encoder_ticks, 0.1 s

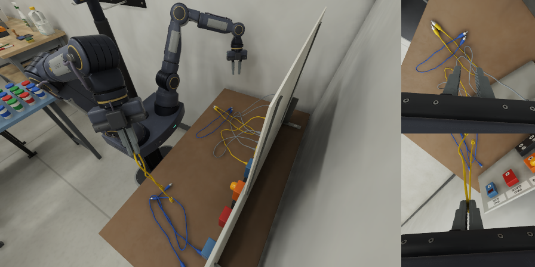R joints -36 6 -27 66 -34 93 39, 448 -344 1292, 31 -26 -92, 64 76 0, 3. L joints 80 12 49 87 -9 74 -88, 379 464 1057, 17 -25 -95, 83 55 0, 25. Torso joints 513. Base. Camera 753 -469 1652, -39 53 -76, 85 53 -6
1640,2111,1737,2803,1658,3101,2494,3,2954,2186,2607,3038,1945,2890,1042,25,513,0,0,2048

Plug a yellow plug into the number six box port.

1640,2111,1737,2803,1658,3102,2494,0,2954,2186,2607,3038,1945,2891,1042,25,513,0,0,2048
